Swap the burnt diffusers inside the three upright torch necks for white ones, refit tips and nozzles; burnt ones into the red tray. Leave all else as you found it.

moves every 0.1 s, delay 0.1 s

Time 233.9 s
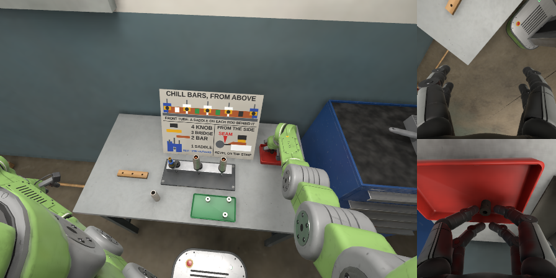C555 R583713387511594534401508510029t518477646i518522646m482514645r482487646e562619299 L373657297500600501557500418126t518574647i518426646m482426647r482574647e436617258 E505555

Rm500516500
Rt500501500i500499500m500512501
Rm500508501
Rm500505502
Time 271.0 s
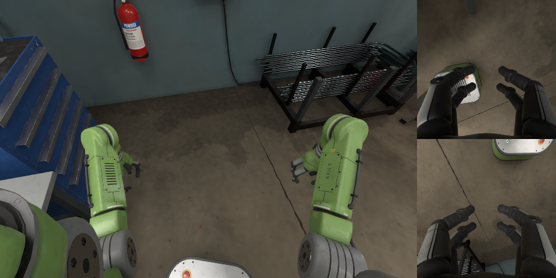C552 R584654329500600501401500513040t518472647i518528647m482528646r482472646e557610260 L422668334500600500536500593041t518528647i518472646m482472647r482528646e447614263 E508552

R500506499e500508500 L500506499e499510501
Le500503500
Re501501501 Le499499501
hold
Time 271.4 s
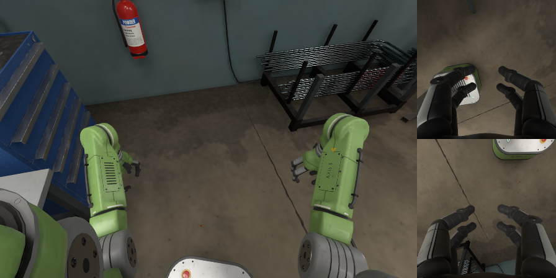C552 R584653329500600501401500513040t518472647i518528647m482528646r482472646e557610259 L422667334499600500536500593041t518528647i518472646m482472647r482528646e447614262 E508552

hold
R500500500 L503501499
R500501501 L508502499m500501500
R500503502e500500502 L516504499t500496499i500506499m500506499r500494499e503510497
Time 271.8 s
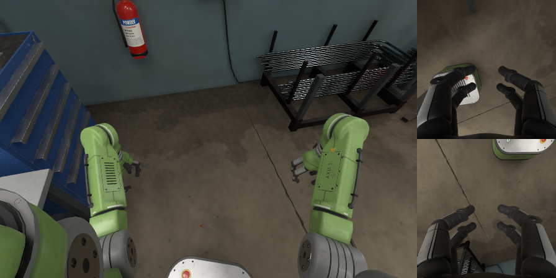C552 R584653329500600501401500513040t518472647i518528647m482528646r482472646e557610260 L422668334500600500536500593041t518528647i518472646m482472647r482528646e447614262 E508552

R501504504 L523506500t500498500i500502500m500501500r500499500
R501505506 L531509500500499500500t500495499i500507499m500508498r500493499
R502505507 L537510500t500501500i500499500m500499500r500501500
R500499499 L500499499500500500500t500501501i500499501r500501501
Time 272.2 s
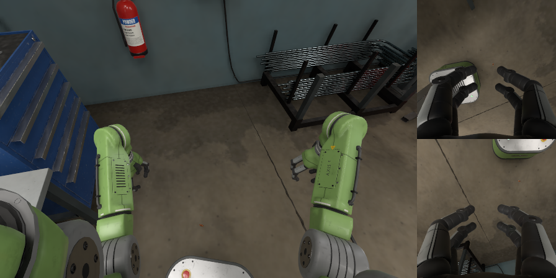C552 R584654331500600501401500513040t518472647i518528647m482528646r482472646e558610261 L432669335499600500535501594034t518525646i518475646m482476646r482525646e449617260 E508552

L483494499m500496501
hold
hold
hold
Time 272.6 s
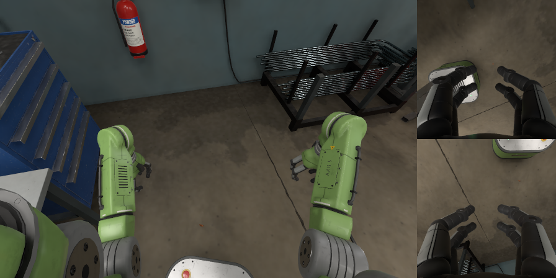C552 R584654331500600501401500513040t518472647i518528647m482528646r482472646e558610261 L432669334499600500535501594037t518526647i518474647m482474646r482526647e449617260 E508552

hold
R500501499 L500501499
R500504499e500504501 L500504499e500504500
R500505499e500506501 L500505499e500506500
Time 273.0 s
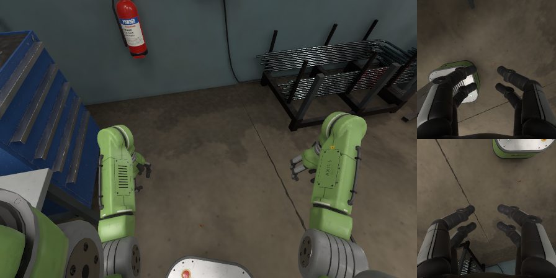C552 R584654331500600501401500513040t518472647i518528647m482528646r482472646e558610261 L432669334499600500535501594037t518526647i518474647m482474646r482526647e449617260 E508552

hold
R500500500
hold
hold
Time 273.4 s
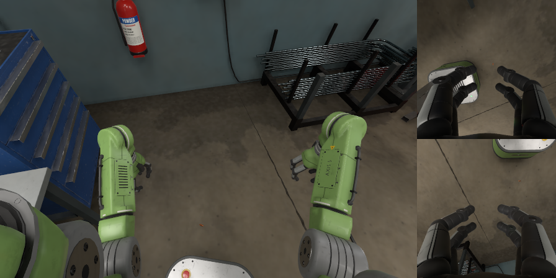C552 R584654331500600501401500513040t518472647i518528647m482528646r482472646e558610261 L432669334499600500535501594037t518526647i518474647m482474646r482526647e449617260 E508552

hold
L500501501t500499500
L500501504
L501502507
L502503511
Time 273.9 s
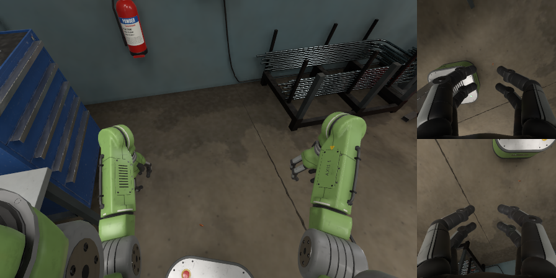C552 R584654331500600501401500513040t518472647i518528647m482528646r482472646e558610261 L432670335499600500535501594036t518526647i518474647m482474646r482526647e449617261 E508552

L503504515
L503506519i500501500m500501500r500499500
L503508522
L504509525501499500500
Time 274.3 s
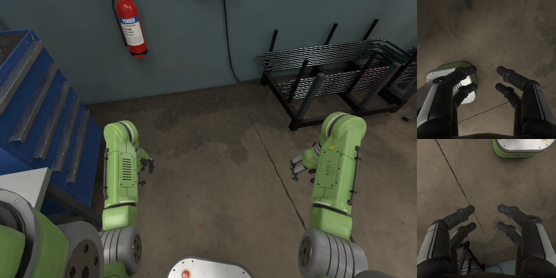C552 R584654331500600501401500513040t518472647i518528647m482528646r482472646e558610261 L433672342499600499535501594035t518525647i518474647m482474646r482526647e448618268 E508552

L508509525
L513508523t500499500
L520507517
L526506510
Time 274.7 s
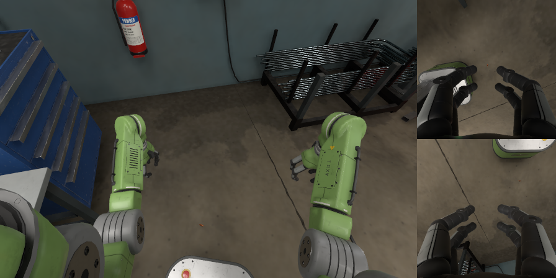C552 R584654331500600501401500513040t518472647i518528647m482528646r482472646e558610261 L437676353499600499534501594035t518525647i518475647m482475646r482525647e447619277 E508552

L530505502501499499500
L531504498i500501500m500501500r500499500
L531504496
L531505496
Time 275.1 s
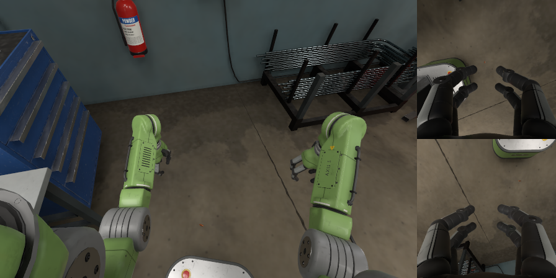C552 R584654331500600501401500513040t518472647i518528647m482528646r482472646e558610261 L449679355499600500533500594034t518525647i518475647m482475646r482525647e450621278 E508552

L531505496
L531504496t500499500
L532504496500499500500
L532504496
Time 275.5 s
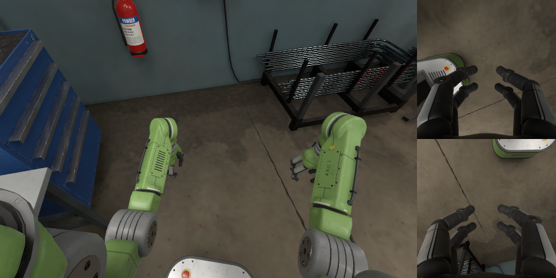C552 R584654331500600501401500513040t518472647i518528647m482528646r482472646e558610261 L463681354499600500533500594033t518524647i518476647m482476646r482524647e454622277 E508552

L532504497
L531503497i500501500m500501500r500499500
L530503496500499499500
L529502496
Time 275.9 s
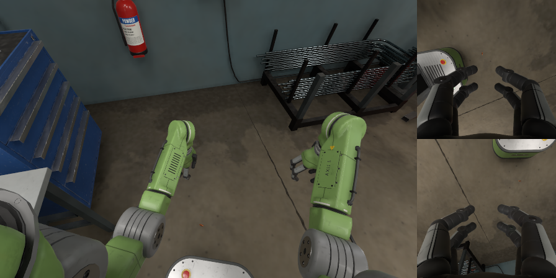C552 R584654331500600501401500513040t518472647i518528647m482528646r482472646e558610261 L477683352499600500533501595032t518524647i518476647m482476646r482524647e458623278 E508552

L526502496
L522502496
L517502497
L513502497
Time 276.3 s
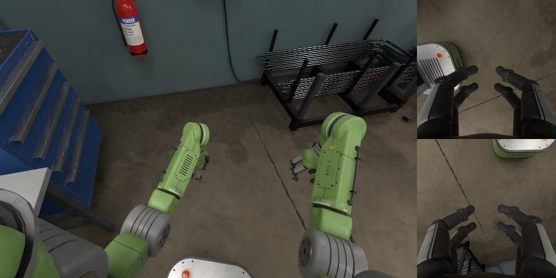C552 R584654331500600501401500513040t518472647i518528647m482528646r482472646e558610261 L489684351499600500532500595031t518524647i518477647m482477646r482523647e461624279 E508552

L509501499
L505501499
hold
hold
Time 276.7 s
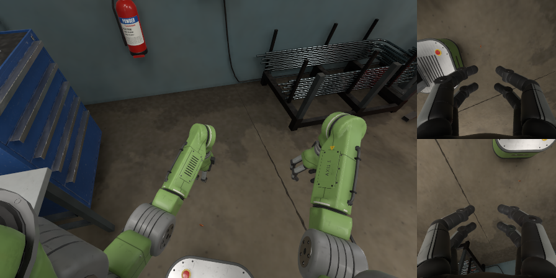C552 R584654331500600501401500513040t518472647i518528647m482528646r482472646e558610261 L493685350499600500532501595031t518524647i518477647m482477646r482523647e463624280 E508552

hold
R499500499 L499500500
R499503499e500503501 L500503500e500502501
R500507499e500508501 L500507499e500506501
R500511499e501512502 L500511499e500511500
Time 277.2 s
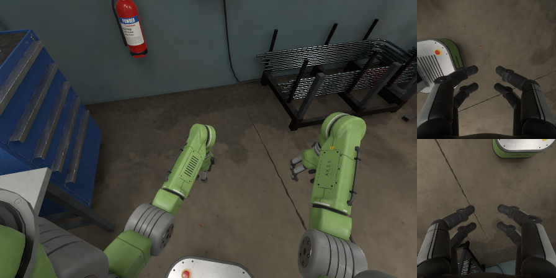C552 R584655331500600501401500513040t518472647i518528647m482528646r482472646e558610261 L493686351499600500532500595031t518524647i518477647m482477646r482523647e463624280 E508552

R500515499e500515501 L500515499e500514500
R499519499e500517500 L499519499e500516500
R499518499e500518501 L499519499e500517500
R499517499e500518501 L499518500e500518500
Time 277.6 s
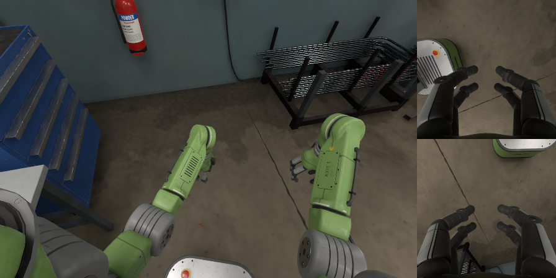C552 R584656331500600501401500513040t518472647i518528647m482528646r482472646e558611261 L493687350499600500532500595031t518524647i518477647m482477646r482523647e463624280 E508552

R500517500e500517501 L500517500e500518500
R500517500e500517501 L500517499e500517500
R499516499e500517501 L500516499e500516500
R499516499e500517501 L500515500e500516500
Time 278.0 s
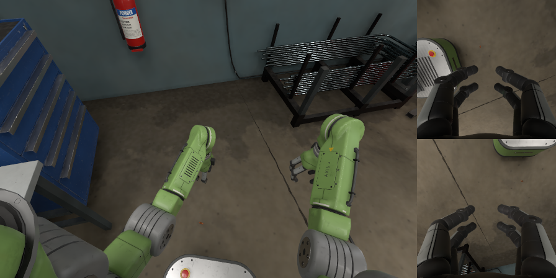C552 R584656331500600501401500513040t518472647i518528647m482528646r482472646e558611261 L493687350499600500532500595031t518524647i518477647m482477646r482523647e463624280 E508552

R499516499e500517501 L499516500e500517500
R500516499e500517501 L499516499e500517500
R500517499e500517501 L500517499e500517500
R500515499e500516501 L500516500e500517500
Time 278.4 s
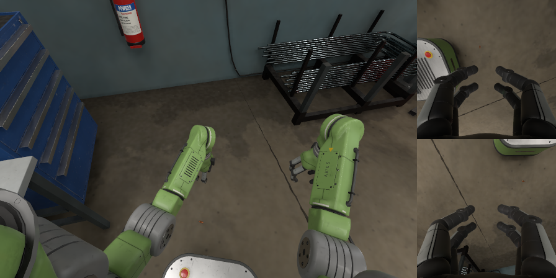C552 R584656331500600501401500513040t518472647i518528647m482528646r482472646e558611261 L493687350499600500532500595031t518524647i518477647m482477646r482523647e463624280 E508552

R499515499e500517501 L500516500e500517500
R499517499e500518501 L499517499e500517500
R500517500e500517501 L499516499e500517500
R500515500e501516502 L500514500e500516500
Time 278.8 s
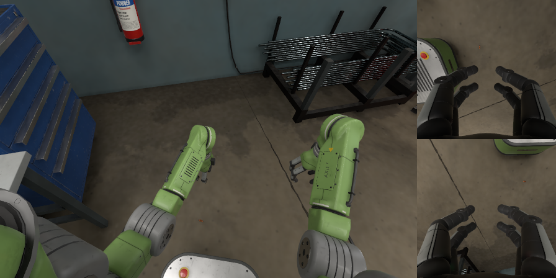C552 R584656331500600501401500513040t518472647i518528647m482528646r482472646e558611261 L493687350499600500532500595031t518524647i518477647m482477646r482523647e463624280 E508552

R500516499e500517501 L500516500e500517500
R499516499e500517501 L500516499e500517500
R499516499e500517501 L500517499e500517500
R500515500e500516501 L500516500e500517500
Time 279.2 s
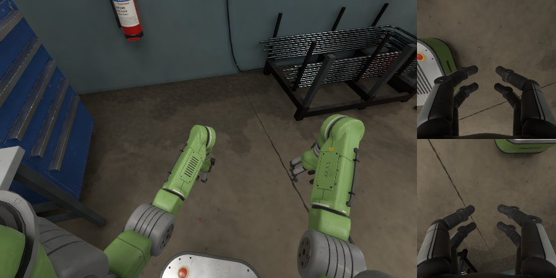C552 R584656331500600501401500513040t518472647i518528647m482528646r482472646e558611261 L493687350499600500532500595031t518524647i518477647m482477646r482523647e463624280 E508552

R500517500e500517501 L499517500e500517500
R499516499e500517501 L499516500e500517500
R499516499e500517501 L500516499e500517500
R500515499e500516501 L500515499e500516500
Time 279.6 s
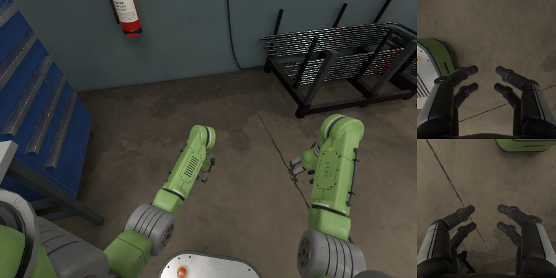C552 R584656331500600501401500513040t518472647i518528647m482528646r482472646e558611261 L493687351499600500532500595031t518524647i518477647m482477646r482523647e463624280 E508552

R500516499e500516501 L500516499e500516500
R500515499e500516501 L500515500e500516500
R499516500e500516501 L500516500e500516500
R499514500e500515501 L499514500e500515500
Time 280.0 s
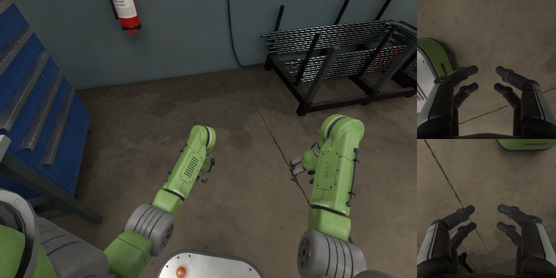C552 R584656331500600501401500513040t518472647i518528647m482528646r482472646e558611261 L493687350499600500532500595031t518524647i518477647m482477646r482523647e463624280 E508552

R500514499e500515501 L499514499e500515500
R500515499e500516501 L500515500e500515500
R500515499e500516501 L500515500e500516500
R500515500e500516501 L500515500e500516500
